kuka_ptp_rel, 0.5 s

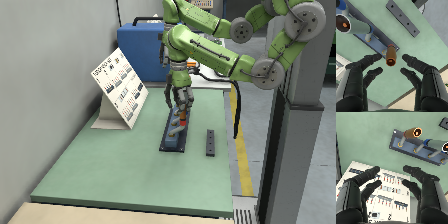R joints 0 -44 81 79 129 140 17, 415 -186 251, 13 5 -99, -34 94 0, 50, tips 18 -33 146, 18 33 146, -18 32 146, -18 -33 146. L joints -16 -44 58 97 122 145 88, 329 125 182, 1 0 -100, -64 77 0, 45, tips 18 30 147, 18 -30 146, -18 -29 146, -18 30 147. Torso joints 845. Base. Camera 230 1089 652, 13 -88 -45, -99 -13 -3

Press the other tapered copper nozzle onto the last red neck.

R: PTP_REL {A1 -0.03, A2 0.05, A3 0.01, A4 -0.06, A5 -0.02, A6 0.01, A7 0.01}
R: GRIP(50.3)
L: PTP_REL {A1 5.32, A2 -6.98, A3 17.90, A4 -6.58, A5 -9.06, A6 10.87, A7 -14.41}
L: GRIP(44.1)
